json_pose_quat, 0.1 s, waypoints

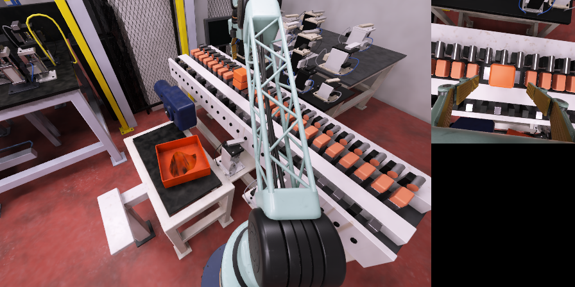R 917 -645 1054, -1 -18 -98, -100 3 0, 140. Base. Camera 43 166 1582, 54 -38 -75, -57 -82 0
{"arm": {"position": [0.917, -0.645, 1.054], "rotation": [0.065, 0.692, -0.716, 0.062], "gripper": 0.140}, "base": [0.000, 0.000, 0.000]}

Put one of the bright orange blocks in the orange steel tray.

{"arm": {"position": [0.920, -0.658, 0.995], "rotation": [0.065, 0.690, -0.718, 0.063]}, "base": [0.000, 0.000, -0.001]}
